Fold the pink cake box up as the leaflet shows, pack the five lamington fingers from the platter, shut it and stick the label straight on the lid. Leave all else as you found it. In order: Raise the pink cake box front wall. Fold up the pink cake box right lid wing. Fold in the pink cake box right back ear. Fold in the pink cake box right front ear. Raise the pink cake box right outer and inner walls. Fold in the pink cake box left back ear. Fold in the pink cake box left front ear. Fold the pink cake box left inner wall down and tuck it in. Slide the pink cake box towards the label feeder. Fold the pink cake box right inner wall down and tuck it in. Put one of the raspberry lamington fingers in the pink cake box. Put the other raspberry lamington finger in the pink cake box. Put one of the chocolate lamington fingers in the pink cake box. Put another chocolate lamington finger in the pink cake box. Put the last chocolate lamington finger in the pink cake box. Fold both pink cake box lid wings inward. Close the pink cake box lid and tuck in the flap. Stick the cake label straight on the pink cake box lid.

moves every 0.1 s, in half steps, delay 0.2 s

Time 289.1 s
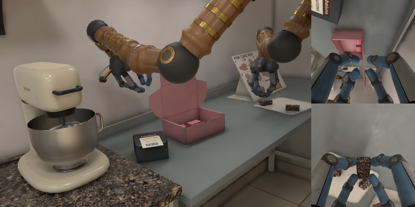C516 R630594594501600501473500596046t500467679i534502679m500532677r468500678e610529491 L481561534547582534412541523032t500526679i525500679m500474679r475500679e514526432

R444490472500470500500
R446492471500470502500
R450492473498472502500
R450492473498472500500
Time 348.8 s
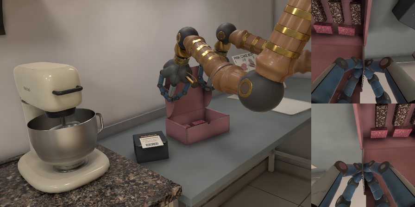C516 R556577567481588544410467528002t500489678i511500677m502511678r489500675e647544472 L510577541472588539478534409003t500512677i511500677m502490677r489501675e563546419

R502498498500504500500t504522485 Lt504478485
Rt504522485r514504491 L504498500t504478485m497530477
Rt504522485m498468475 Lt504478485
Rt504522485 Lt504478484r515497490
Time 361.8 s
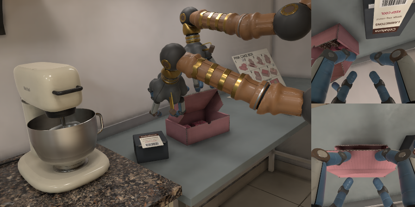C516 R541567537507599488404510526084t500448679i552500679m500552679r449500679e604508466 L502578507490575565430542442054t500537679i537500679m500463679r463500678e594555407

L477502546492528503500t500503500i503500500m500497500r497500500
L477506554492528503500
L480508557492528503500t500503500i503500500m500497500r497500500
L482508559492526503500
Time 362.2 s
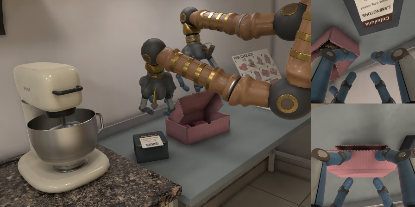C516 R541567537507599488404510526084t500448679i552500679m500552679r449500679e604508466 L497578515502581559419536453060t500540679i540500679m500460679r460500678e580551418

L484510559492526505500t500503500i503500500m500497500r497500500
L486510557494528504500
L487510553494528504500t500502500i502500500m500498500r497500500
Rt500499500 L489512549496526504500
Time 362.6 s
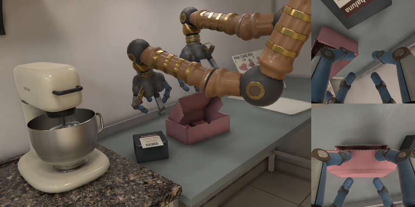C516 R541567537507599488404510526083t500449679i552500679m500552679r449500679e604508465 L492581528513584552410532470066t500543679i543500679m500457679r457500678e566544430

L493512545500526506500t500502500i502500500m500498500
L499512540503528508500
L504512538503526508500t500502500i502500500m500498500r499500500
L509512540505526508500
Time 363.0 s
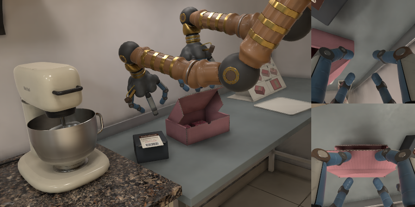C516 R541567537507599488404510526084t500448679i552500679m500552679r449500679e604508465 L489585539521586546405529489070t500545679i545500679m500455679r455500678e555536439

L513512539505528508500t500501500i502500500m500498500r498500500
L515512539505528508500t500501500
L517514539505526508500t500502500i502500500m500498500r498500500
L520516537504526506500
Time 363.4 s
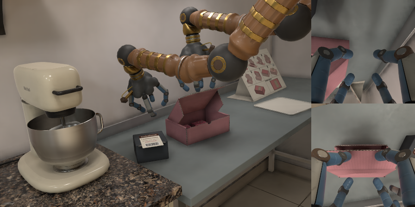C516 R541567537507599488404510526084t500448679i552500679m500552679r449500679e604508465 L491588548527586543404524511074t500547679i547500679m500453679r454500678e549530446

L524516535502526506500r498500500
L526516534503526508500t500501500i501500500m500499500
L530518534505526508500t500501500i501500500m500499500
L532522534504524506500
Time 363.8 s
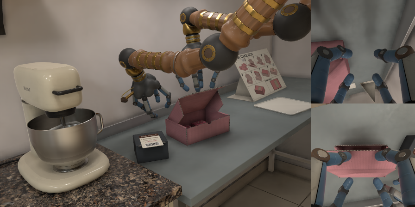C516 R541567537507599488404510526084t500448679i552500679m500552679r449500679e604508465 L494592556532586539407520532077t500549679i548500679m500452679r452500679e545523453

L540530536502518506500
L553540539
L550538531
L529516514
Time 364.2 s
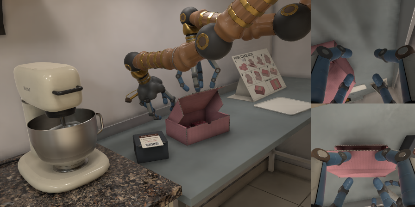C516 R541567537507599488404510526084t500448679i552500679m500552679r449500679e604508465 L501598565535587535414515548079t500549679i549500679m500451679r451500679e544516461

hold
L502496496
hold
L516506505
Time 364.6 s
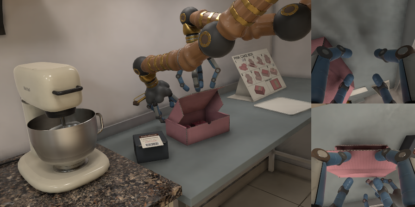C516 R541567537507599488404510526084t500448679i552500679m500552679r449500679e604508465 L508603569534587535414514549079t500549679i549500679m500451679r451500679e547515464

Rt500500501 L545524517500502500500
L557532518
L545520507
R506500498 L526508494m501499500
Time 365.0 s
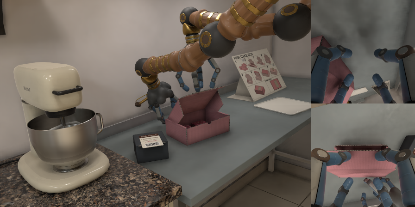C516 R541567536508599488404510526084t500448679i552500679m500552679r449500679e604508465 L511606571535587535414515549079t500550679i549500679m500451679r451500679e548515465

R506506494500498500500
R507512492
R507516492t500500499 Lm501498500
R510518493 Lm502498500
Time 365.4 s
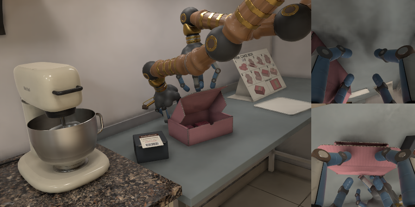C516 R542568536508599488404511525084t500448680i552500679m500552679r449500679e604508465 L517610571535587535414515549079t500550679i549500679m499451679r451500679e552519464

R510522493
R508522494
R506520496i500501501e500502502 Lm501499501
R504520496504500504500
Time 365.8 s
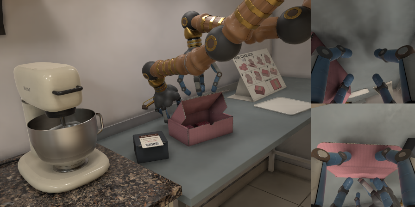C516 R543572535508599488404511525084t500448679i552499679m500552679r449500679e606511464 L517610571535587535414515549080t500550679i549500679m500450679r451500679e552519464

R504516496510498505500
R504512496514500507500
R504512498517500509500i500502500
R504510500515500509500
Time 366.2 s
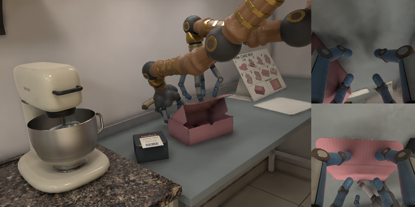C516 R543576534506599491403508525084t500448679i552499679m500552679r449500679e609513461 L517610571535587535414515549080t500550679i549500679m500450679r451500679e552519464

Lm501499500
hold
Ri500501500
hold
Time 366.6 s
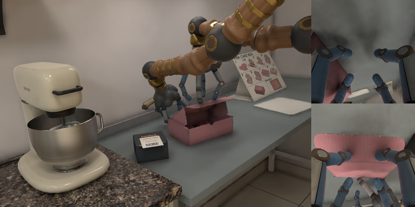C516 R543578534500600500403500525084t500448679i552500679m500552679r449500679e614518457 L517609571535587535414515549079t500550679i549500679m500451679r451500679e552519464

R504496500500502500500t500496500i504501500m500504500r495500500
R506490500500506498500i505501500 L506498500m501499499
R506484500498508498500t500496500i507500500m500505500 L508498499502502500500
R504484498494506498500t500492500i511500500m500508500r492500500 L508498499502504502500
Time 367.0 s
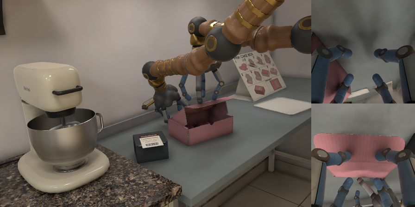C516 R543578534501600499403501526085t500447679i552501679m500552679r448500679e613517457 L517610571535587535414515549080t500550679i549500679m500450679r451500679e552519464

R506486494492502497500t500496500i508499500m500504500r496500500 L508498497500504502500m501499500
R507488490492500495500t500492500i511499500m500508500r491500500 L510496497500504500500
R509492487494500496500t500497500i505499500m500503500r496500500 L512496495500504500500
R511494487494500496500t500492500i508499500m500508500r492500500 L512498495502504502500
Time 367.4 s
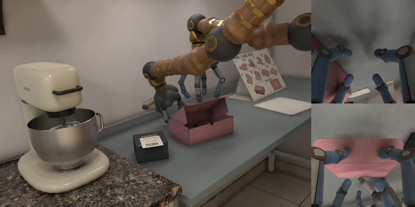C516 R543575533502600495405504530100t500440679i562501679m500560679r441500679e611515458 L518610572535587535415514551080t500550679i549500679m500450678r451500679e552519465

R511496487t500497500i503500500m500504500r496500500e492488503 L510498495502504502500
R509496487t500492500i507500500m500509500r492500500 L508496495500504500500m500500501
R505496490t500489500i512500500m500512500r488500500 L508496495500504500500
Rt500488500i516500500m500513500r488500500 L508498497
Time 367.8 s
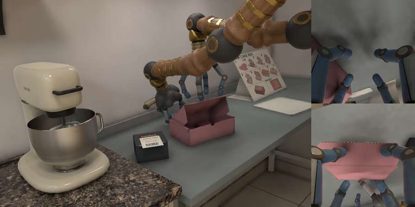C516 R545574531505599491405508530113t500433679i568500679m500566679r434500679e610514458 L519610571536587534417513554080t500550679i549500679m501450678r451500679e552520464

R504498498i515499500
Ri510499499 Lm500499500
L504496498
Ri499500500
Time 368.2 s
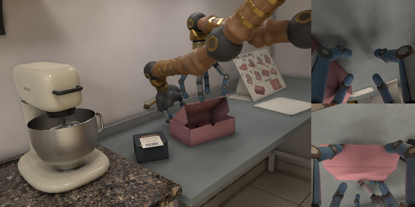C516 R545573529505599491405508529137t500422679i582500679m500578679r422500679e611514456 L520610571537587534418514555079t500550679i549500679m500450679r451500679e552519464

Ri495500501
Ri493501501
hold
Rt500502500m500496500r503500500 L506496498
R504500502t500506500i489501501m500490500r509500500
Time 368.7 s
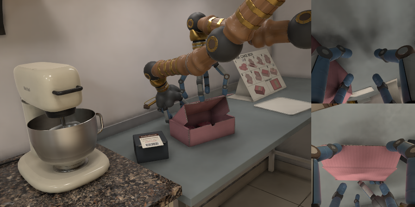C516 R545573529505599491405508529139t500421679i585499679m500580679r421500679e611514456 L520610571537587534418514555080t500550679i549500679m500450679r451500679e552519464

Rt500511500i483501500m500484499r516500499
Rt500508500i484501500m500488499r512500499 Lm500499500
Rt500502500i492501500m500497500r503500500
Rt500498500i497501500m500504500r496500500
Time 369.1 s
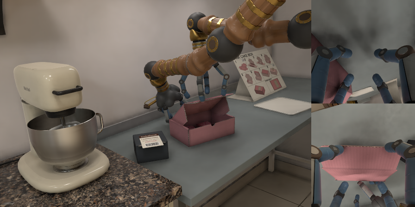C516 R545573529505599491405508529121t500428679i579499679m500568679r432500679e611514456 L520609571537587534418514555079t500550679i549500679m499451679r451500679e552519464

Ri497501500 Lm502498500
R504500498t500499500i496501500m500504500r496500500
R506498494i494502500
R507498492500502500500r498500500 Lm503497501
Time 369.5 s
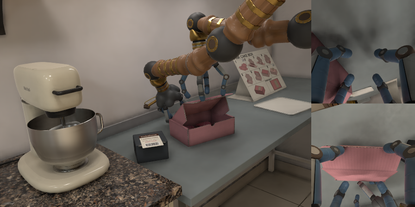C516 R545573529505599491405508529122t500428679i578498679m500569678r431500679e611513457 L520609571537587533418514555078t500550679i549500679m498451679r451500679e552519464

R507498492500504500500i495501499m500501500
R505498490i495501499 Lm503497501
R505498492t500501500
R506498494i498500500
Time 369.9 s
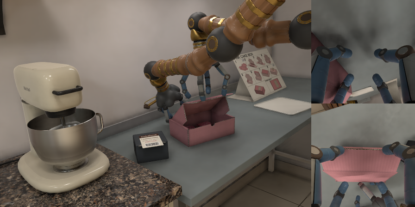C516 R546573527505599491405508531123t500428679i573500679m500571679r429500679e611514455 L520609571537587533418514555079t500550679i549500679m500450679r451500679e552519464

Ri500500501 Lm502498500
Ri501500500
Ri501500500
Ri501500500
R502500500500502502500
R504500498504502504500
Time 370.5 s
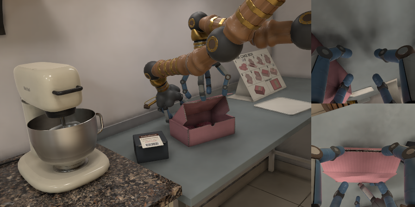C516 R547573526505599491405508531123t500429679i571500678m500571679r429500679e612514454 L520609571537587533418514555080t500550679i549500679m500450679r451500679e552519464

R504502496510504505500
R506504494516502507500 Lm501499500
R506506494521500509500t500500501
R508508494523500511500 Lm501500500
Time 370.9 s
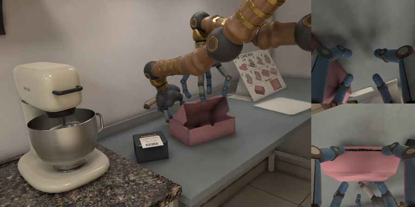C516 R546573526503600496406504533123t500428679i572500679m500571679r429500679e614516452 L520609571537587533418514555080t500550679i549500679m501449679r451500679e552519464

R508510494525500512500
R508512494525500514500e554536470
R506512494525500512500
R504514496523500511500
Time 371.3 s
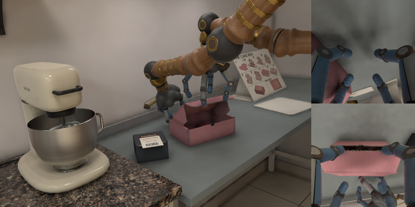C516 R547575525495599513406491532124t500428679i572499679m500571679r429500679e624523446 L520609571537587534418514555080t500550679i549500679m500450679r451500679e552519464

R504518500521500511500t500501499
R502520504514500507500
R500520506508500505500t500502499i499502501
R499522508
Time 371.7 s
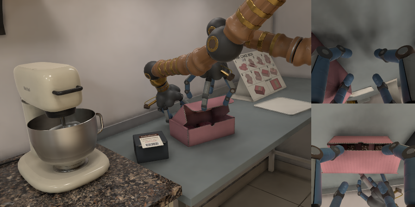C516 R547578524488595527407479531124t500427679i572499679m500571679r429500679e636530441 L520609571537587534418514555079t500550679i549500679m500451679r451500679e552519464

R499522510 Lm501498500
R497520512t500502500
R497518514 Lm501497500
R497516512i498502500
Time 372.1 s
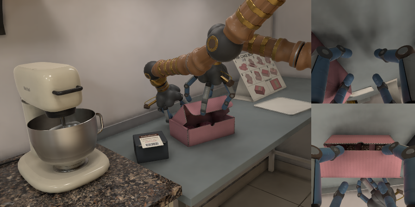C516 R546583526486595529407477530124t500428678i573499679m500571679r429500679e638532442 L520609571537587533418514555079t500550679i549500679m500451679r451500679e552519464

R499514512
R501508510i498503499
R500504506 Lm502497501
hold
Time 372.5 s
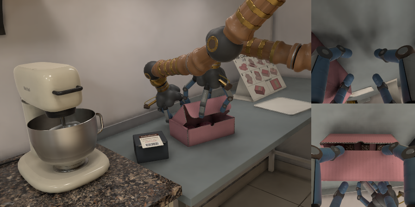C516 R545586528487595529407478530123t500428678i572500679m500571679r429500679e638533444 L520609571537587534418514555079t500550679i549500679m500451678r451500679e552519464

Rt500502501
Lm502497500
hold
Rt500501500 Lm502496500
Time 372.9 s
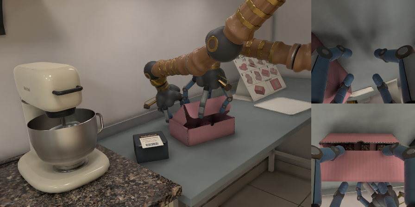C516 R545586529487595529407477530123t500429679i572501679m500571679r429500679e637533445 L520609571537587534418514555079t500550679i549500679m500451679r451500679e552519464

R502502504i499501500 Lm502496501
R500506506498498500500
R499510510492498497500i499500501
R497514514486500495500 Lm502496501
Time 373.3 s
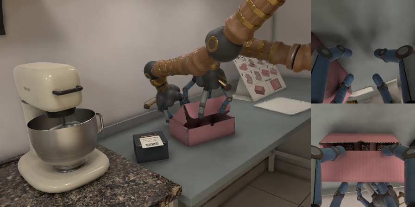C516 R545587529487595529407478530123t500429679i572501679m500571679r429500679e637533445 L520609571537587534418514555079t500550679i549500679m500451679r451500679e552519464

R495516516484500493500i499499501
R495516514484500493500t500499500i499499500
R499514512488500495500i499499500e459476523
R501510508492500497500
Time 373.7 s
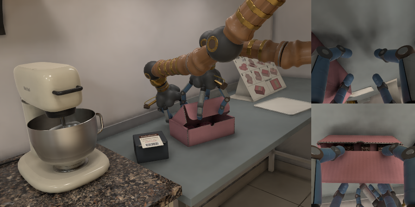C516 R544590532492598519406486532123t500429679i571501679m500571679r429500679e630529449 L520609571537587534418514555080t500550679i549500679m500450679r451500679e552519464

R502510504494500498500t500501500
R504510502494498498500m502499501
R504508502
R504506502498500498500t500503499i496501499m502496500r504500500
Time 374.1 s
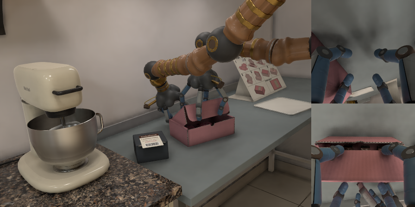C516 R543592533494599512406490533126t500427679i572499679m499573678r427500679e624525452 L520609571537587534418514555080t500550679i549500679m500450679r451500679e552519464

Rt500506499i492501499m502490500r509500500 Lm502496500
hold
Rt500506500i493501500m500490500r509499500
Rt500506500i493501500m499489500r509499500 Lm502497500
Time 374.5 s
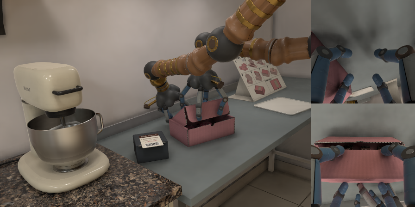C516 R543592533494599512406491533124t500429678i569499679m499573679r428501679e623525453 L520609571537587533418514555080t500550679i549500679m500450679r451500679e552519464

Ri495501500m499491500r508499500
Rt500504500r506500500 Lm502498500
Rt500502500i498501500m501495500r505500500
Rt500501500i499501500m501496500r503500500 Lm501498500
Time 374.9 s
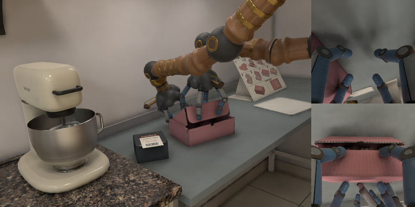C516 R543592533494599512406491533118t500432679i566499679m498569679r431501679e623525453 L520609571537587533418514555081t500550679i549500679m501449679r451500679e552519464

Ri500501500m501497500
R504506500496500498500r502499500
R504508500494500496500t500501500i500501500 Lm501498500
R504512500494500496500t500501500i500501500m501498500
R504514500494498496500r501499500 Lm501498501
R506514500t500501500
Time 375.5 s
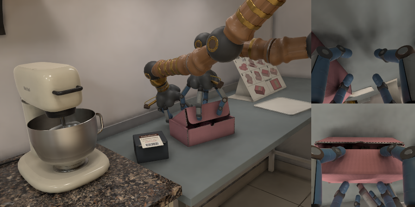C516 R543593533495599510406492533118t500431679i568499679m498569679r431500679e623525453 L520609571537587534418514555080t500550679i549500679m501450678r451500679e552519464

R506514500 Lm501499501
R506516500498500498500
R508514499500500498500
R506514498500500498500 Lm500499500
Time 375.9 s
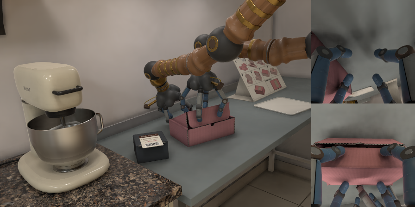C516 R543594533495599509406492533119t500430679i568499679m499568678r431500678e622525454 L520609571537587534418514555080t500550679i549500679m500450679r451500679e552519464

R506512500500500500500
Ri499501500m501500501
hold
hold
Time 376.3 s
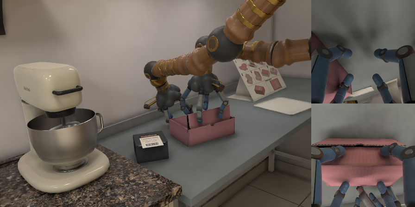C516 R543596532494599512406491533120t500429679i569499679m499569679r431501678e624526453 L520609570537587533418514555080t500550679i549500679m500450679r451500679e552519464

R508506494t500501500m501500500
R509506489i499500500m501500500
R509506489494500494500t500499500i501500500m501500500r500499500
R507502492488500493500t500498500i502500500m502500500r500498500 Lm501500500
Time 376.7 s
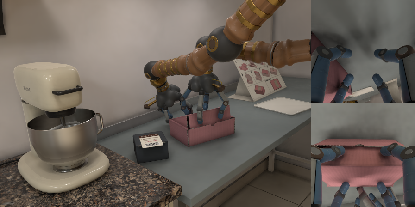C516 R544596532494599512406491533121t500429679i569499679m497570679r430502678e625527453 L520609571537587534418514555080t500550679i549500679m500450679r451500679e552519464

R506500494484498493500t500497500i503500500m502500500r499498500 Lm500501500
R504500494481498491500t500497500i504500500m501501500r498499500
R504500496479500489500t500493500i508500500m502507500r493498500
R504498498479500491500i508501500m503510500r490498500
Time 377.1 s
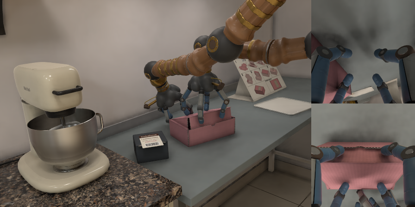C516 R544596531498600504406497533125t500427679i571499679m497572678r428502678e622525454 L520609571537587534418514555080t500550679i549500679m501450679r451500679e552520464

R504502498481500491500m505511501r489497501
R504502498481500491500m504509501r491497501
R504502500483500491500m503505500r494498500
R504502500488500493500m503503500
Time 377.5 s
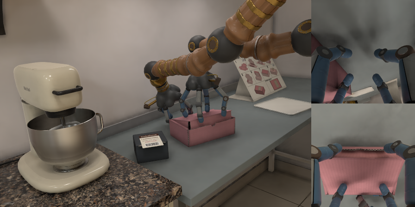C516 R544595530505599491406507533140t500421679i579500679m499580679r419500679e615520460 L520609571537587534418513555080t500550679i549500679m500450679r451500679e553520464

R504502500492500497500r500499500
R504502498494498496500m502501500r502500500
Rm501500500r503500500e485488515
Rr504500501
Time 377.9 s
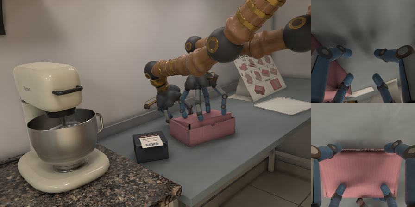C516 R545595530508598484406513532143t500421679i579500679m501583679r416499678e611517465 L520609571537587534418513555080t500550679i549500679m500450679r451500679e553520464

Rm501498501
Rm501498501r505501501
Rt500501500i498500500m500497501r504501501
R504500502496500498500t500503500i496500500m499495501r505501500
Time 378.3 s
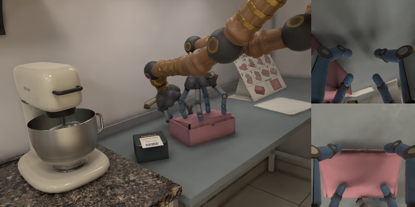C516 R544595530508598483406513532143t500421679i579500679m501583679r417499679e610516465 L520609571537587534418514555080t500550679i549500679m500450679r451500679e553520464

R504494506494500496500t500506500i493500500m499492500r507501500
R503494508494500496500t500509500i489500500m499488500r511501500
R503496508494500498500t500508500i489500500m500489500r512500500
R503498510496500498500t500507500i488500500m500488500r512500500
R503498510t500510500i488500500m500488500r512500500
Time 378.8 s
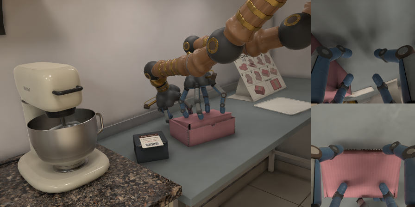C516 R544594531510598481406516532130t500426679i573500679m500576679r424500679e609515468 L520609571537587534418514555080t500550679i549500679m500450679r451500679e553520463

R503498510t500512500i488500500m500488500r512500500
R503500510t500512500i494500500m500488500r512500500
R503502508t500506500i494500500m500495500r506500500
R504502506504500504500t500506500i496500500m500494500r506500500
